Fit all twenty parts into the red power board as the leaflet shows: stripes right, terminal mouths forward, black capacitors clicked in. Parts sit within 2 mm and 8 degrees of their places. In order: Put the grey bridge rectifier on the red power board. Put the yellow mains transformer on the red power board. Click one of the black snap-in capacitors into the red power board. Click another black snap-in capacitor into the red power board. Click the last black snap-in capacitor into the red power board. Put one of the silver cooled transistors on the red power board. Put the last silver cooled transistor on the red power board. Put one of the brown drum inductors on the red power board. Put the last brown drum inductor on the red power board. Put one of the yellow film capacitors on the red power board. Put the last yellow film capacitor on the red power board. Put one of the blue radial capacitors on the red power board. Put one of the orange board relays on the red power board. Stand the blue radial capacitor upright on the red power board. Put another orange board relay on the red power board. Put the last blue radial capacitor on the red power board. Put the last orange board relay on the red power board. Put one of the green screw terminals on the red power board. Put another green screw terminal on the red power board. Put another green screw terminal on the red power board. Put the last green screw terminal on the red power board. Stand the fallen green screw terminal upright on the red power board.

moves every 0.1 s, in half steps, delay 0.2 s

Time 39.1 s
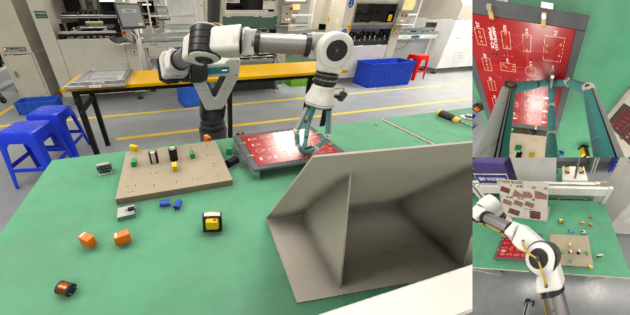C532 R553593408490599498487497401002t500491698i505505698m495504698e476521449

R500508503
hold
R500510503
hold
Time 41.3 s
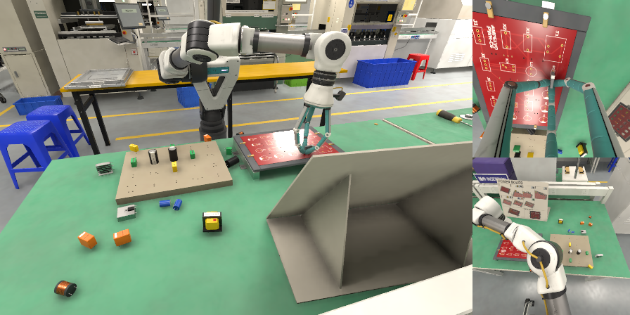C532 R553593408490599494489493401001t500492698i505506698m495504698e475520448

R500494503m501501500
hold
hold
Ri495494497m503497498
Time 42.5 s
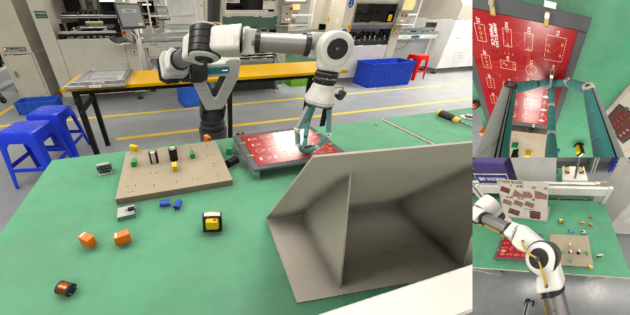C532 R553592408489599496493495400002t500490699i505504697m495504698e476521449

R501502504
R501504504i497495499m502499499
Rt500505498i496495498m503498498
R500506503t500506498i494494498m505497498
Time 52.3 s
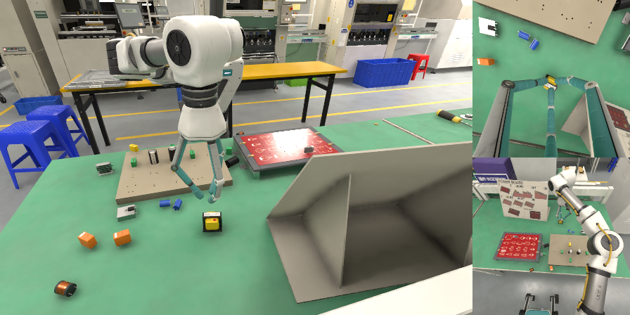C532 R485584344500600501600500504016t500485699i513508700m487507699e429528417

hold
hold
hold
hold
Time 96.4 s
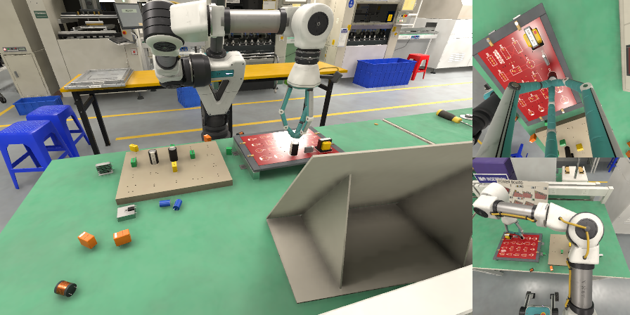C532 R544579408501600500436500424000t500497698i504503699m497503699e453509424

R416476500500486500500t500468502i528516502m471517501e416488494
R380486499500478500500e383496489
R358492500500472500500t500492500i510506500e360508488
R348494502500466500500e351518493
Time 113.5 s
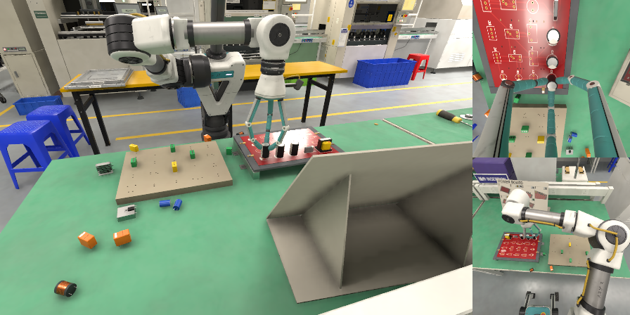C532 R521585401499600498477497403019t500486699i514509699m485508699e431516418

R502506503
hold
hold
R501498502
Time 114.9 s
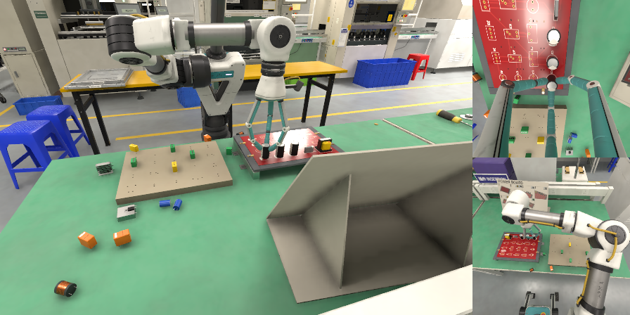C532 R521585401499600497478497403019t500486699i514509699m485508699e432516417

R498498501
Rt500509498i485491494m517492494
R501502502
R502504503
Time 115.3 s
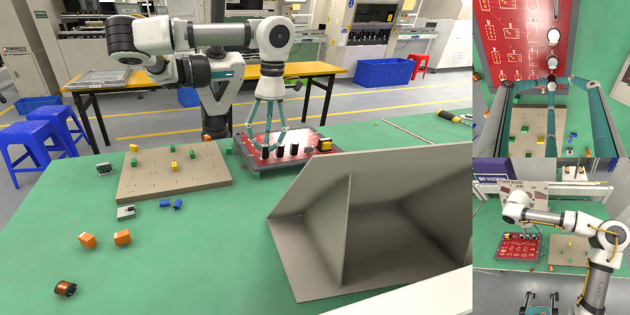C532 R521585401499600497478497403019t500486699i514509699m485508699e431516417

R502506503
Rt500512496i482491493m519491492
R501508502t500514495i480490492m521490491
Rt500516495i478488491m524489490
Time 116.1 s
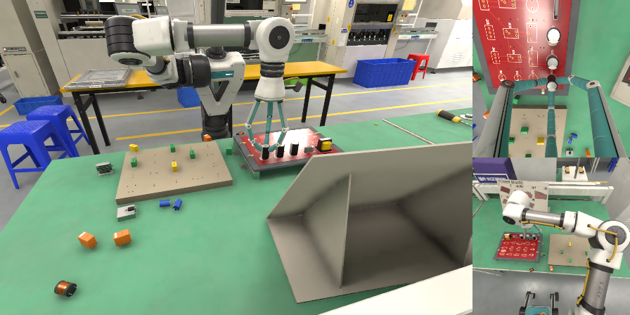C532 R521586401499600497477497403019t500486699i514509699m486508699e431517417

hold
hold
R501508502
R501508504497502500500
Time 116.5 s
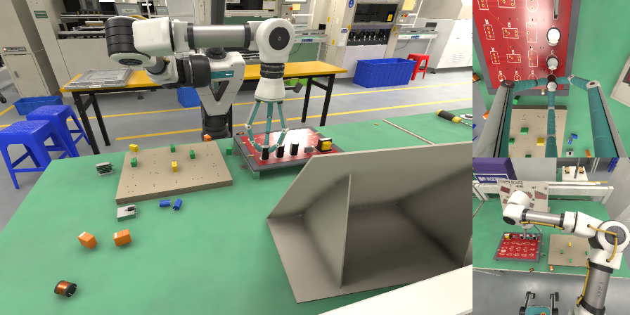C532 R521587401499600497477497403019t500486699i514509699m486508699e431517417

R501508504
R501510504
R501512502
R501514502
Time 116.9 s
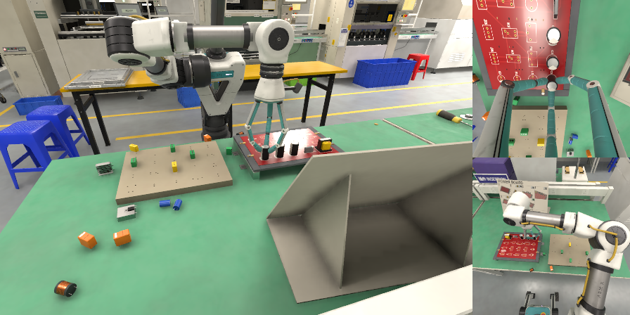C532 R521587401499600496477496403019t500486699i514509699m486509699e431517417

hold
R501516502
hold
hold
Rt500507498i488494496m512494496
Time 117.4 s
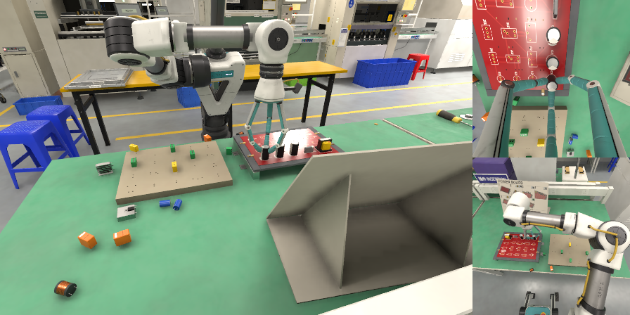C532 R521587401500600496477496403019t500486698i514509698m486509698e431517417

R501510502t500500501i500500501m500500501
R501496502t500499500i501500500m499500500
R498478501t500499500i501501500m499501500
R484452495500502497500t500499499i501501499m499501499
R464438484501506494500t500498500i502501500m498501500
R430450465503514490500t500490500i508504500m492504501e423496509
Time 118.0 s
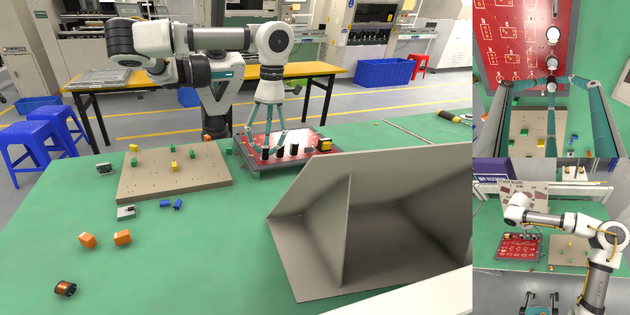C532 R521587401499600497477496403023t500483699i516509699m484509699e431517417

R399468447507520485500t500488501i508505501m491505501e391512510
R380484437509526481500
R370492431512532479500t500497500
R370496431513536478500
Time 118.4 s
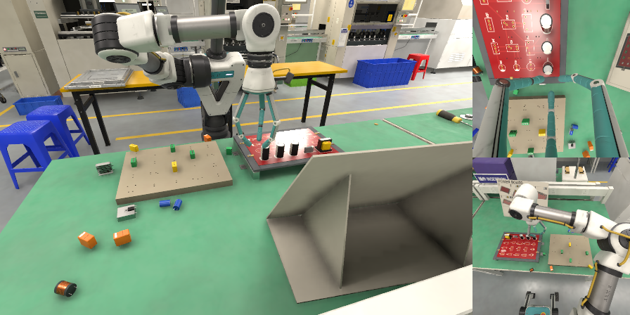C532 R512579396504600498471499404039t500474699i523513699m478513699e420516419

R371496436517538475500i501500500e381546527
R371498436519538476500e389548532
R373500435519540476500e400548533
R373502435522540476500e413544534
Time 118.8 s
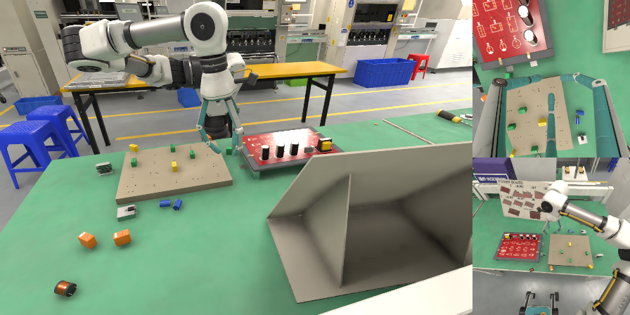C532 R492578385516599503454511412045t500471699i525515700m475515699e399522422

R373502435522540476500
R371500436525538477500
R371500436526538478500
R373502435529536479500
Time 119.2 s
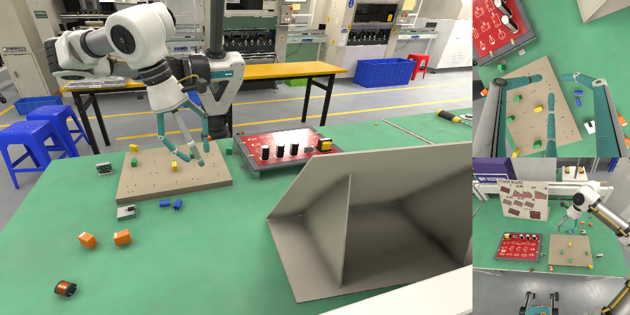C532 R473578374531594510439528426046t500471699i526515700m475515699e383529427

R376506435529536479500
R376512435527534480500e496522495
R376522435527532483500
R384536439524526485500
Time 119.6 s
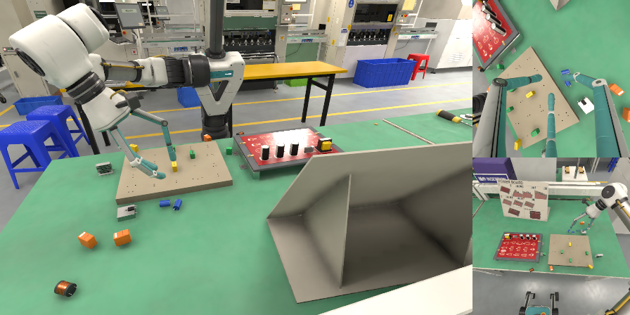C532 R453578363546587517430547446046t500471699i526515700m475515699e376535430

R399548447523522488500
R423558462519518491500
R448564476515514494500
R476556491
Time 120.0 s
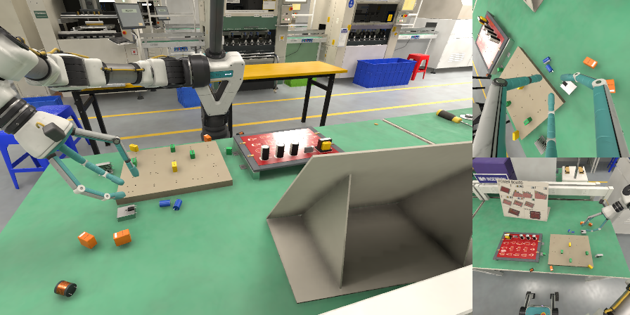C532 R435583353557580521428560465046t500471699i526515700m475515699e378539428

R496544501
R505526504500502500500
R505512506
hold
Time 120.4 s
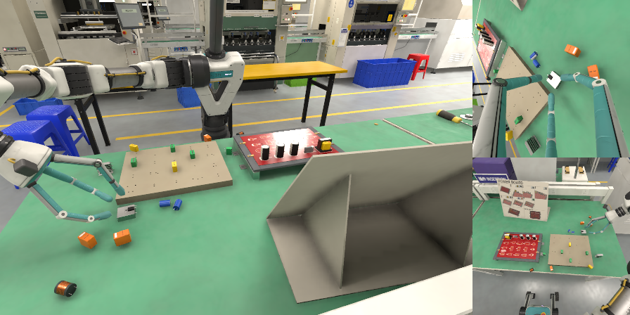C532 R428593349561576523428565474046t500471699i526515700m475515699e380543426

hold
hold
hold
hold
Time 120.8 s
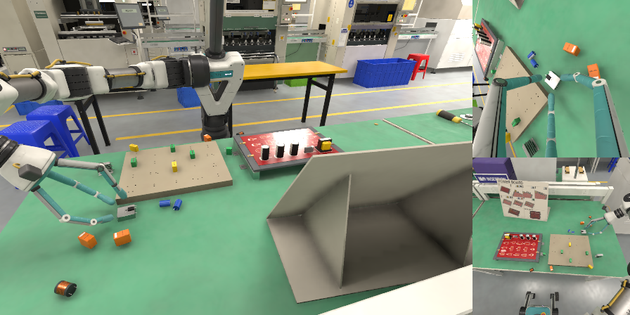C532 R429594349561576523428565474046t500471699i526515700m475515699e379544426

R502496503
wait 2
R510504510
R518514514498502501500e494500502
R523522515e492506503
R524522512
R520520510498500501500
R514516509
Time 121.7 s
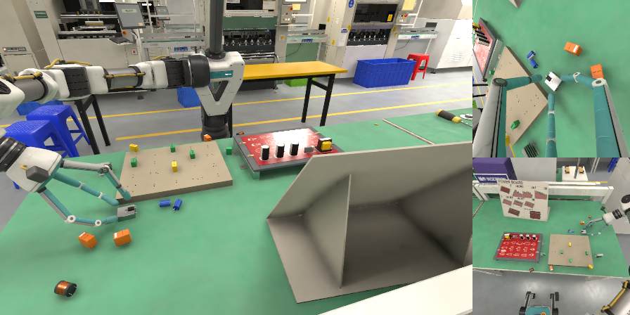C532 R431596351560577522428564474046t500471699i526515700m475515699e378544427

hold
hold
hold
R502498503
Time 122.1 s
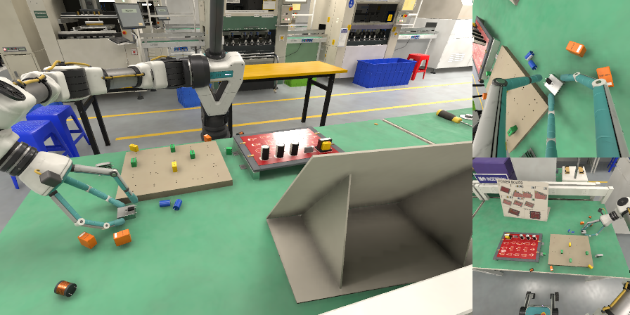C532 R433600352560577522427564474046t500471699i526515700m475515699e376545428

Rm499500500
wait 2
R502500503
R502502503
Ri500501500
hold
Ri501502501
Rm499502501
Ri501503501
Rt500498500i489495500m511495500
Ri492497502m508497502
Ri494498502m505498502
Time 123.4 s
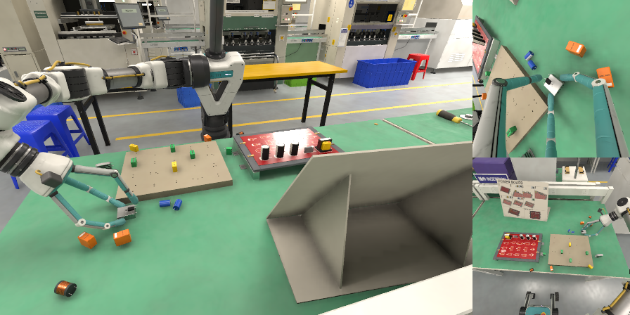C532 R433600351560577521428564474045t500471699i525513699m475514699e376545428

Ri498503502m502503502
Ri498504501
hold
Ri499504501
hold
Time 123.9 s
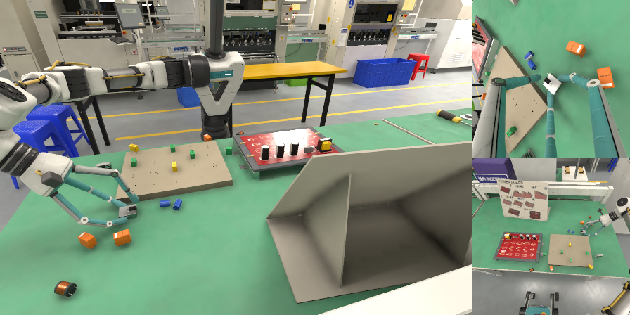C532 R433600352560577521428564474040t500469699i522510702m478511702e376545428

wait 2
R501482504
R504464505498498501500
R514440509486486505500i498503500m503501500
R531426515471472508500i495497500m504497500
R554432523458454514500i494495500m505496501
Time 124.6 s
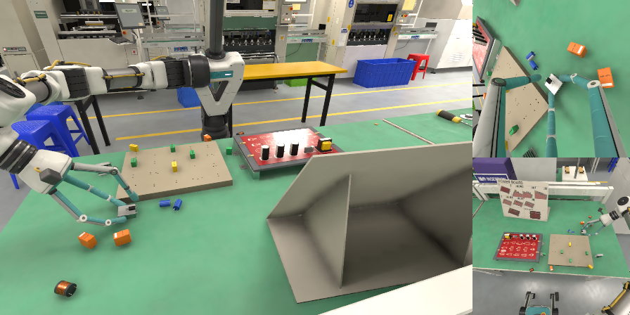C532 R433598352560577522427563473043t500469699i523514703m478513703e376545428

R571446530449440518500i493495500m506497501
R582464534444430521500i493497500e507474500
R586476536443424524500i493498500m507499500e512476496
R586484536446420527500i494499500m508498500e522476489
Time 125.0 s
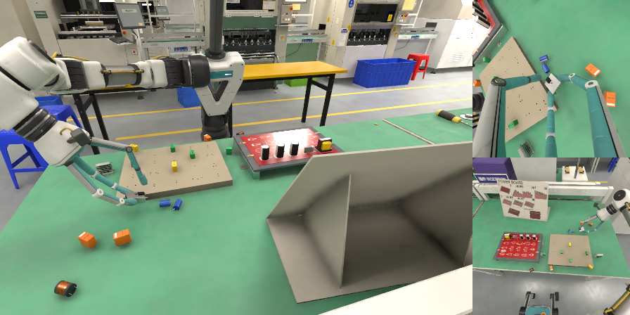C532 R441588354549586517434549442040t500469699i521511704m478511705e376540429

R585490535450418529500e530480483
R586492536454416531500e538482477
R586496536459416532500e547480473
R589498537466418535500
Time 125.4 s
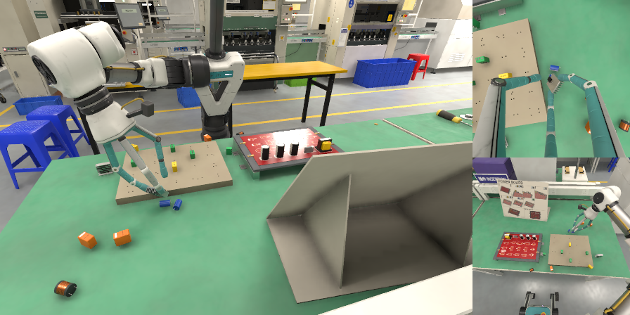C532 R453587359530595506463518409040t500469699i522511705m479511706e378536429

R588502535470424534500
R581510533478434531500
R568518529483448525500
R547530520492466516500
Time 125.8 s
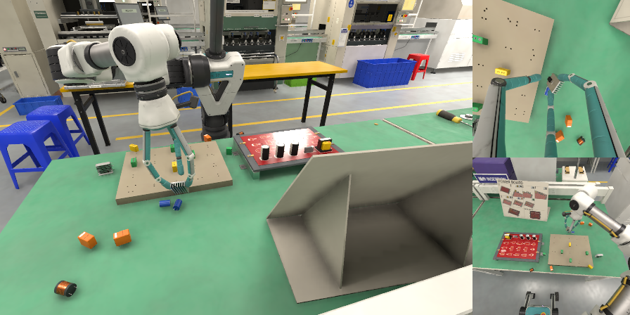C532 R466587364511599496506496400040t500469699i522511706m479511706e386532424

R524534512496482508500
R507530510
R499518513
R497504517503500500500e495496504
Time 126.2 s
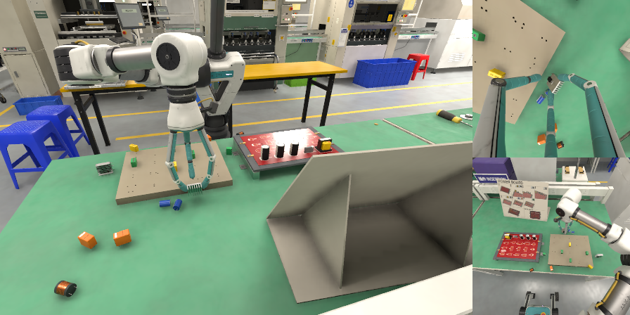C532 R472592367503600492526492404040t500469699i522511706m479511706e393532421

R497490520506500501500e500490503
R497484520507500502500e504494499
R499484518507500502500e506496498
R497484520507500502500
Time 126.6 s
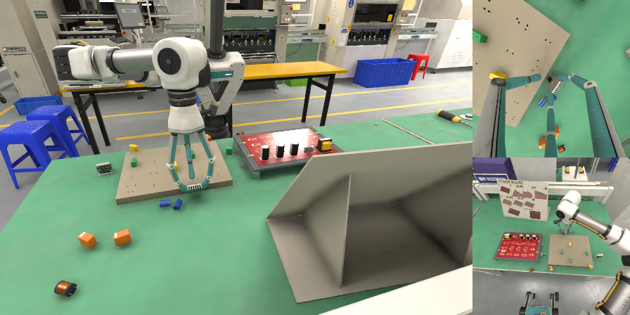C532 R472593369502600494526493404040t500469699i522511706m479511706e392532421

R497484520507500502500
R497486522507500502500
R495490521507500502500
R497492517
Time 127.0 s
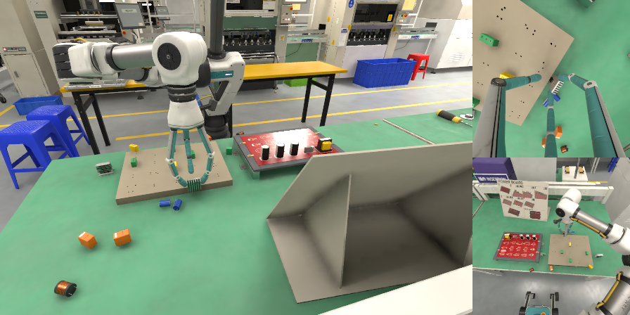C532 R471591372501600498526497404040t500469699i522511706m479511706e392531421

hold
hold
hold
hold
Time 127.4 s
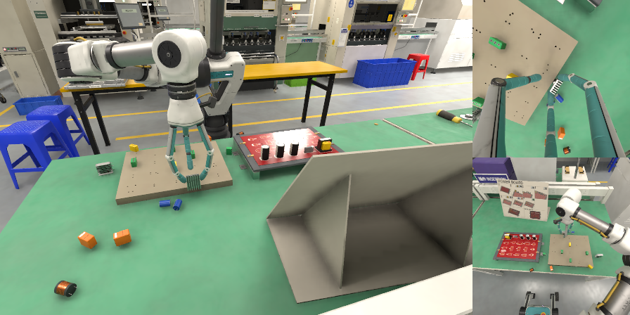C532 R470590374500600500526500404040t500469699i522511706m479511706e392530422

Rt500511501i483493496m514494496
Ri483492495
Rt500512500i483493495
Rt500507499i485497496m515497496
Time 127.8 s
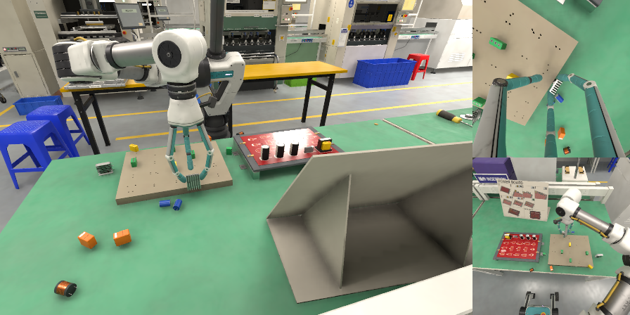C532 R470590374500600500526500404035t500475700i521509705m479509706e392530422

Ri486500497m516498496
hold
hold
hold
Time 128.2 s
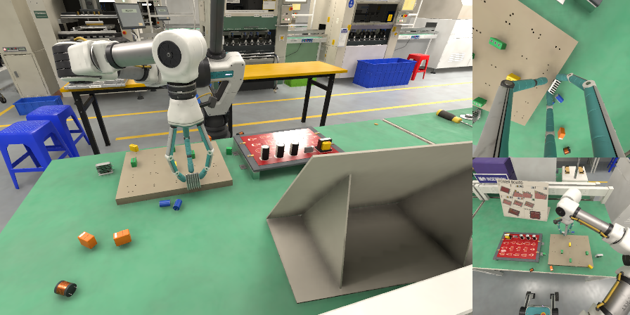C532 R470590374500600500526500404028t500484699i520508705m479508705e392530422

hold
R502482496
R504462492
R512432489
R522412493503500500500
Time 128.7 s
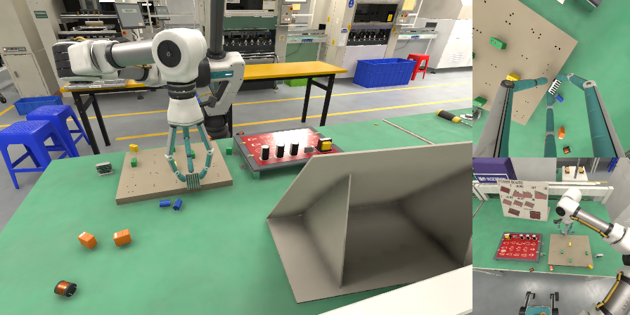C532 R470589374500600500526500404028t500484699i521508705m479508705e393530422

R551406515506500501500e557458490
R581416543510500503500e572452490
R607438565511500505500e587456486
R622458579514500505500e595464485
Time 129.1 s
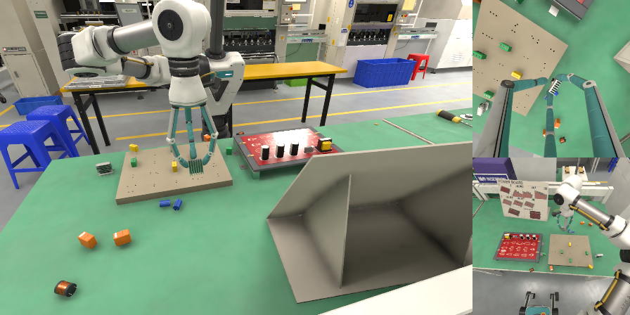C532 R475577374500600502526502404028t500484699i521508705m479508705e398525421

R629476584515500504500e600474484
R631486585515500504500e605482485
R631494585518500504500e608486488
R631496585518500504500
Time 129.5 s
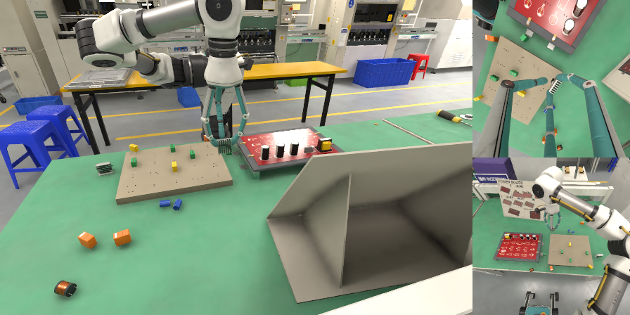C532 R494570386498600509526510404028t500484699i521508705m479508705e413518419

R630498586518500504500
R628500587517500503500
R628504587517500503500e615502505
R628508587515500504500
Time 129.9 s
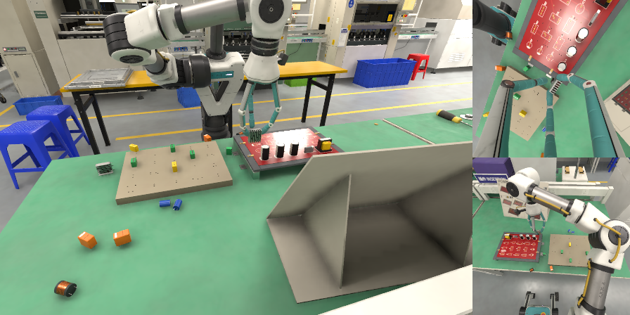C532 R514570400495598519526520405028t500484699i521508705m479508705e431515418

R623516581512500503500
R613528573511500502500
R583544553
R552556534504500499500e540530498
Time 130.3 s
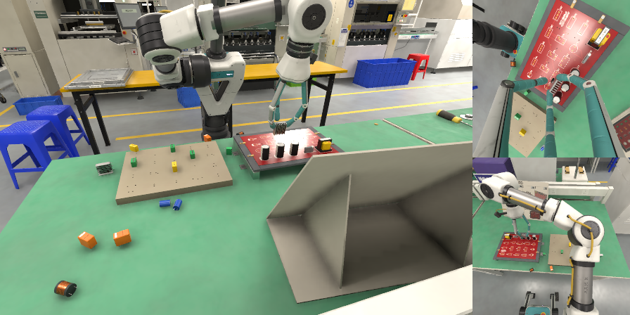C532 R534571414492596527525528407028t500484699i521508705m479508705e450515420

R525554517
R509546509
R504528505
hold
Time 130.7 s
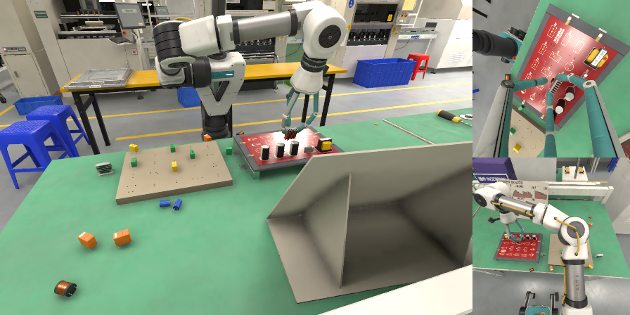C532 R543580420492595529525531408028t500484699i521508705m479508705e460519420

hold
R500500503
hold
hold
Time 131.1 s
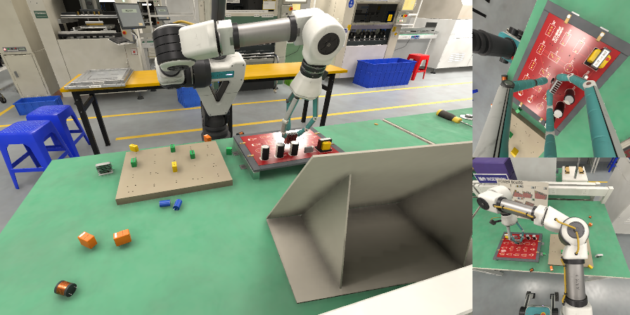C532 R543583420492595529525530408028t500484699i521508705m479508705e459521419

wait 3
R501498502
hold
hold
R501500504493500498500
R500500507485500496500
R497500510475500493500
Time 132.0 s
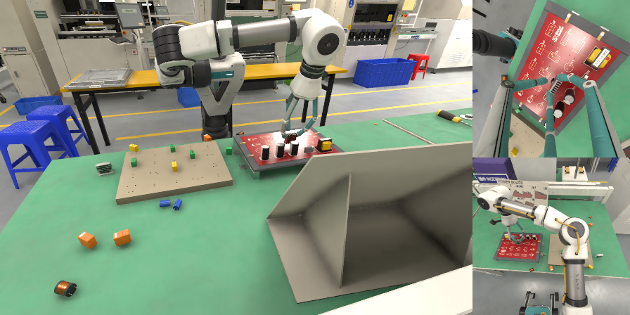C532 R543583420492595529525530408028t500484699i521508705m479508705e459521419

R498498511470500492500
R498498511472500493500
R500498510476500495500
hold
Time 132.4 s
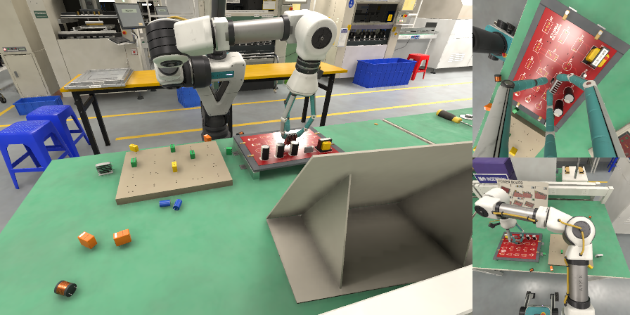C532 R543583420496598517526517405028t500484699i521508705m479508705e455518420

hold
R500500503
hold
hold
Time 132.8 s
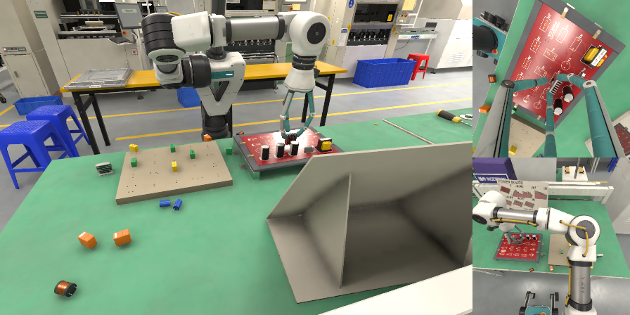C532 R543583420497600509526509404028t500484699i521508705m479508705e453515420

hold
R502498503497500500500
R501500504494502499500
R501502504
R501504504
R501504502
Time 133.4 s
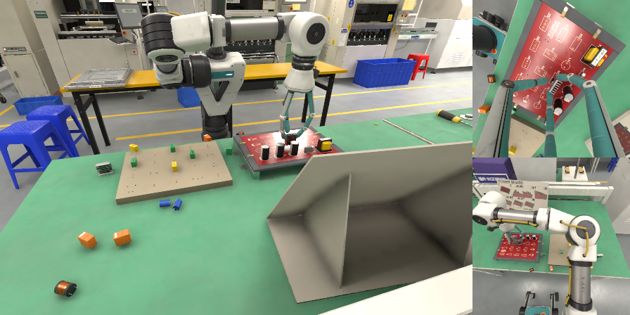C532 R543584420498600508526508404028t500484699i521508705m479508705e453515420

R501504502
R501504502
R500506503e500500500
R500506503
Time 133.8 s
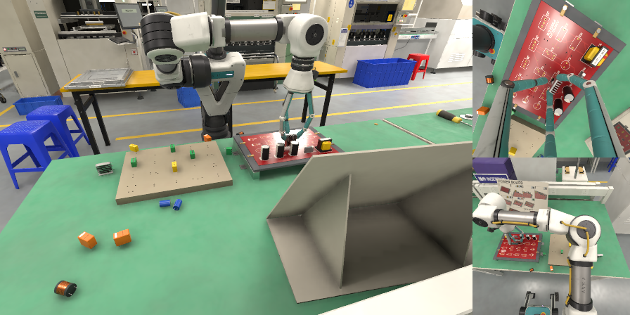C532 R543585420498600507526507404028t500484699i521508705m479508705e452515420

R500506503
hold
hold
hold
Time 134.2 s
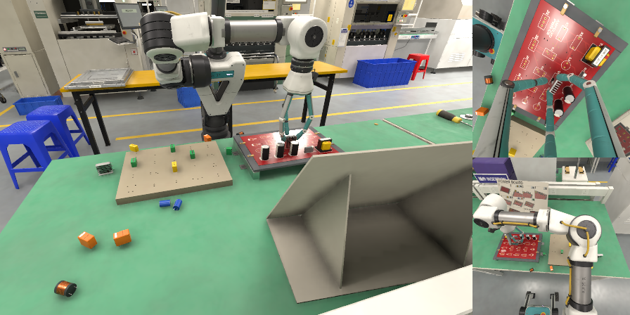C532 R542586420498600507526507404028t500484699i521508705m479508705e452515420

R501502504i489499498m511499498
Ri496500499m504500499
Rt500499500i501500500m499500500
R501496502t500498500i501501500m499501500
